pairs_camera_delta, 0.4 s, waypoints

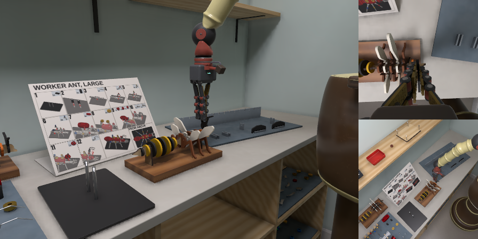R 85 -18 946, 1 97 23, 74 -16 66, 5. Base. Camera 338, 0 -97 -23

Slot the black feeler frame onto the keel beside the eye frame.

position x=+0 y=+2 z=+1 rotation rx=+0.0 ry=+0.5 rz=+0.1 grip=-5 | base forward=+0 left=+0 turn_left=+0.0
